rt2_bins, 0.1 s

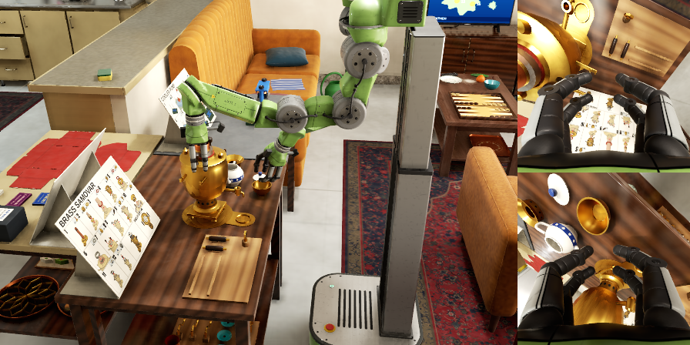R 431 11 129, 47 -18 -86, -48 77 -42, 27, tips 18 -22 147, 18 21 146, -18 22 147, -18 -22 147. L 601 263 295, 0 0 -100, -31 95 0, 32, tips 18 24 146, 18 -25 146, -18 -25 146, -18 24 146. Base. Camera 162 1730 1111, 14 -86 -49, -99 -15 -2

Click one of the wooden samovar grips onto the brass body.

0 126 119 123 121 138 139 199 128 128 128 128 128 128 128 128 128 128 128 128 122 138 111 128 128 121 201 128 132 130 128 122 130 128 122 130 128 134 130 128 128 128
